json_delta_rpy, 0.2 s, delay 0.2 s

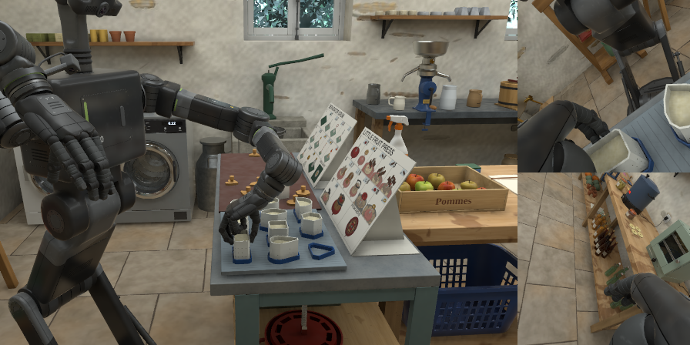R 371 -362 362, 0 0 -100, 100 0 0, 96, tips 15 -12 123, 21 106 124, 4 106 125, -13 107 122, -28 104 102. L 407 83 71, -1 -1 -100, 86 51 -1, 35, tips 15 -21 124, 24 -71 125, 6 -71 125, -10 -43 56, -22 -42 51. Base. Camera 902 -796 587, -43 85 -32, 89 45 0

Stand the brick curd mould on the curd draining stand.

{"left": {"position": {"x": -0.3, "y": -0.2, "z": -0.5}, "grip": 0.40, "thumb": {"thumb_x": -0.9, "thumb_y": 20.9, "thumb_z": 4.0}, "index": {"index_x": 1.6, "index_y": -10.9, "index_z": 1.7}, "middle": {"middle_x": 0.3, "middle_y": -10.9, "middle_z": 3.2}}}
